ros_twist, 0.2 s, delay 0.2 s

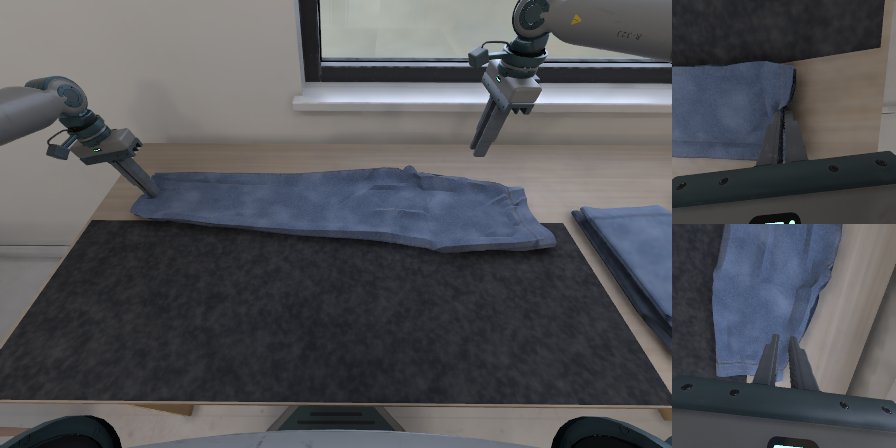R 663 -324 164, 0 0 -100, 100 0 0, 16. L 660 493 28, 0 -20 -98, 0 98 -20, 5. Base. Head 0 52. Camera 132 1 556, 62 0 -79, 0 -100 0

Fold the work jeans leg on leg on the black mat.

right_twist: {linear: {x: 0.000, y: 0.000, z: 0.000}, angular: {x: 0.00, y: 0.00, z: 0.00}}
right_gripper: {position: 0.016}
left_twist: {linear: {x: -0.002, y: -0.042, z: 0.098}, angular: {x: 0.15, y: 0.02, z: 0.00}}
left_gripper: {position: 0.000}
cmd_vel: {linear: {x: 0.000, y: 0.000}, angular: {z: 0.00}}
head: {pan: 0.00, tilt: 0.00}
